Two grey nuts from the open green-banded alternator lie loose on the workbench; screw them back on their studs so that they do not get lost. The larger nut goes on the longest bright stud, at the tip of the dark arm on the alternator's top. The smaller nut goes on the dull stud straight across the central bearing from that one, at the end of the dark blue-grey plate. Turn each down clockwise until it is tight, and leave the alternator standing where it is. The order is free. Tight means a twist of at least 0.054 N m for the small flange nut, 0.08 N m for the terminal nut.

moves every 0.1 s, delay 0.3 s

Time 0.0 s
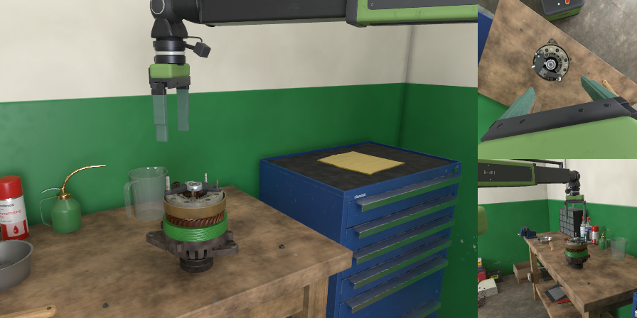C515 R463544455500600500477500403110e485476443

hold
R501500501500499500500
R505500503500497500500
R513500508500492500500
R524500513500486500500
R535500519500480500500
R545500523500474500500
R554500526500469500500
R561500527500465500500
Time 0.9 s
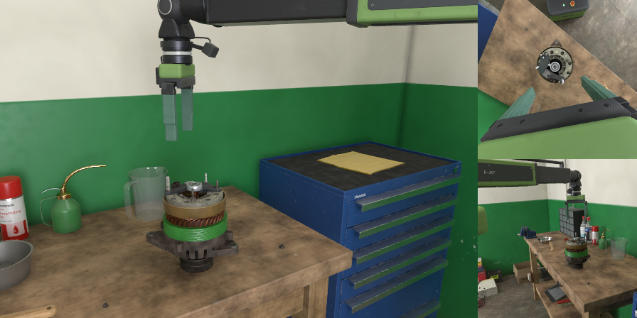C515 R467544458499600500487500401110e488476445

R567500527500462499500
R570500525500460499500
R570500522501460499500
R568500519501461500500
R564500515501463500500
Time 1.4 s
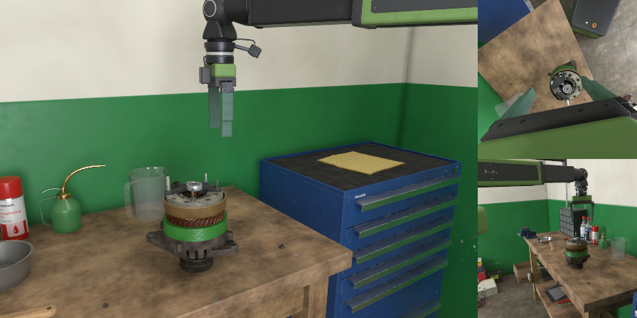C515 R491544468499600499533499406110e509476453

R558500512500466499500
R550500509500470499500
R541500506500476499500
R530500504500482499500
R519500502500489499500
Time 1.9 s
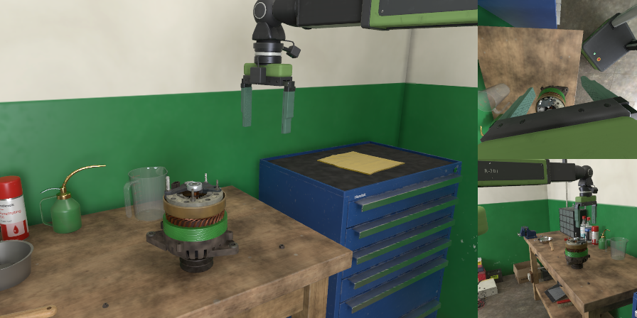C515 R517544475499600499576500436110e534476457

hold
R503500501
hold
hold
R500500500
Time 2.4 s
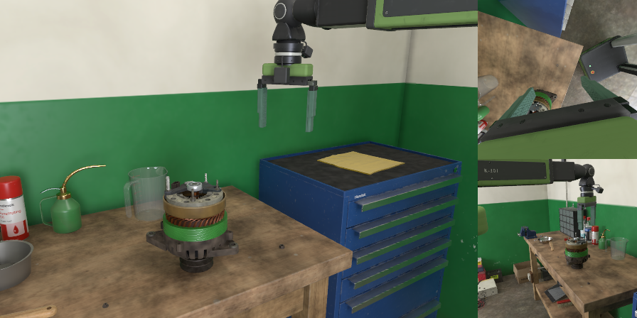C515 R528544476500600499588500453110e545476458

R500502500
R500506500e500506499
R500511500e500512499
R500517500e500517499
R500522500e500522499
R500527500e500526499
R500531500e500528499
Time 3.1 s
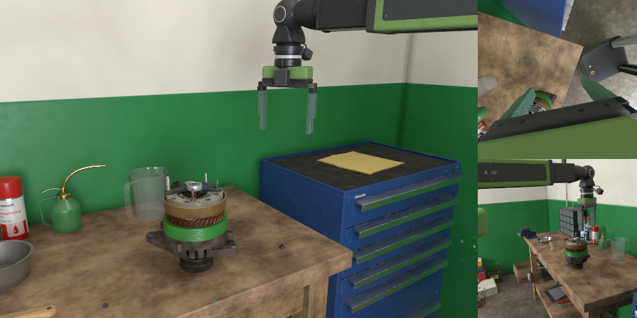C515 R528546476500600499588499453110e545478458

R500536500e500529499
R499536500e500530499
R499536500e500530499
R500537500e500530499
R500536500e501530499
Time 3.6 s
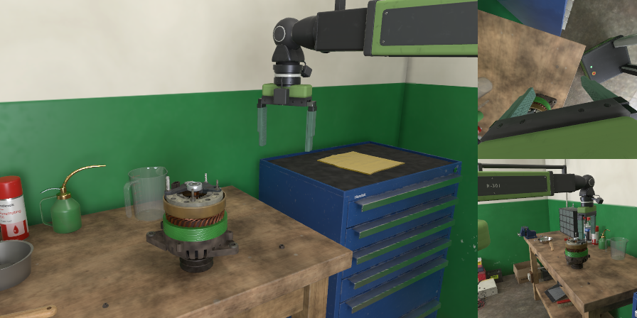C515 R528557476500600499588499453110e545488458

R500536500e501530499
R500536500e500530500
R500536500e500530499
R500536500e500530499
R500536500e500530500
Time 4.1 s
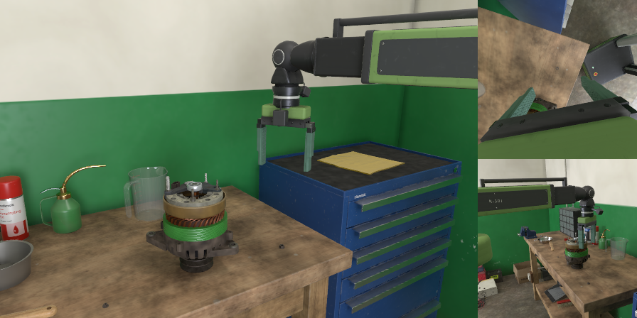C515 R528569476500600499588499453110e545501458

R500536500e500530500
R500536500e500530500
R500536500e500530500
R500536500e500530500
R500536500e500530500
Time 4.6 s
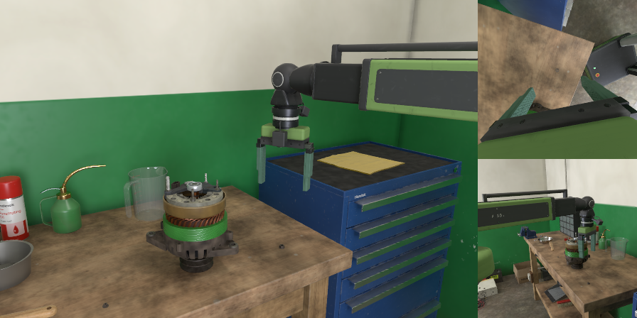C515 R528582476500600499588499453110e545513458

R500537500e500530500
R500536500e500530500
R500536500e500530500
R500536500e500530500
R499536500e500530500
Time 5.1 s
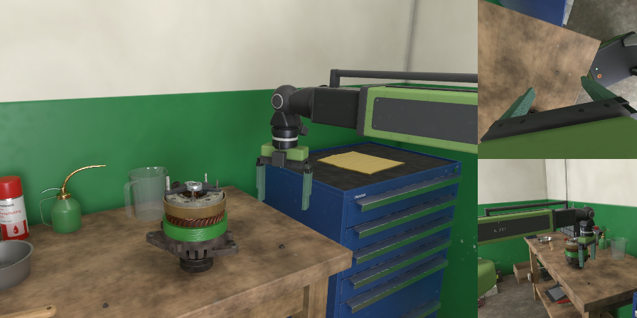C515 R528594476500600499588499453110e545526458

R499536500e500530500
R499536500e500530500
R500536500e500530499
R500534500e501530499
R500531500e501530499
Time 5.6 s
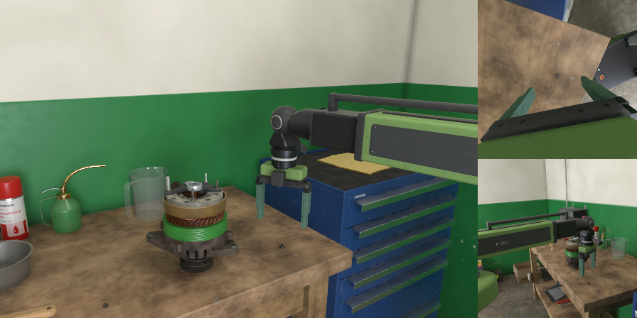C515 R528607476500600499588499453110e545538458

R500526500e501526500
R500519500e501520500
R500512500
hold
hold
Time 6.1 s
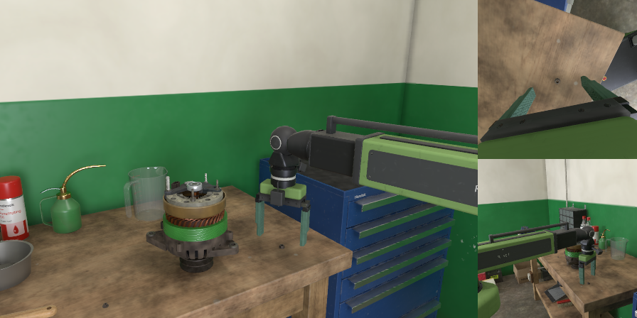C515 R528619476500600499588499453110e545550458

R500500500
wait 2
R500500500500500500460
R500500500500500500460
R500500500500500500460
R500500500500500500460
R500500500500500500460
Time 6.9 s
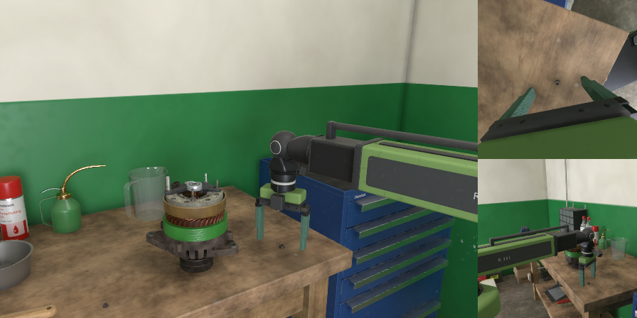C515 R528621476500600499588499453109e545553458

R500500500500500500466
hold
hold
hold
hold
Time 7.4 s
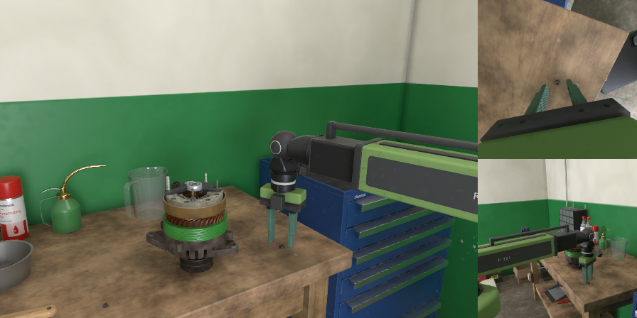C515 R528621476500600499588499453037e545553458

R500500501
R501500502
R502500503
R502500503
hold
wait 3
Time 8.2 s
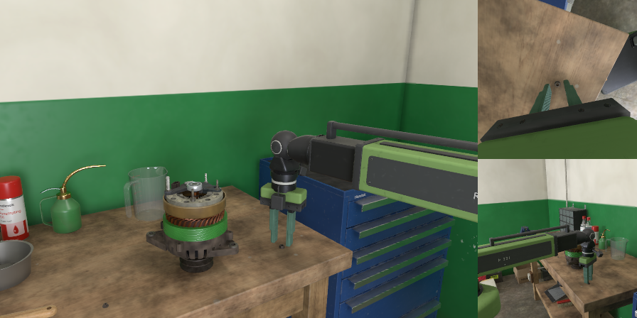C515 R528621477500600499588499453032e545553459

R500503500e500503499
R500508500e500508499
R500511500e500511499
R500509500
hold
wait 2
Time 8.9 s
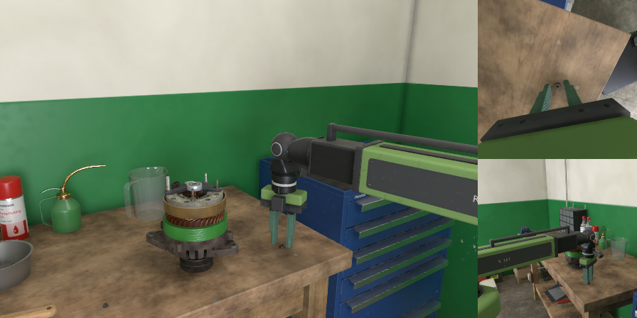C515 R528623477500600499588499453032e545555459

R500500500500500500468
hold
hold
hold
hold
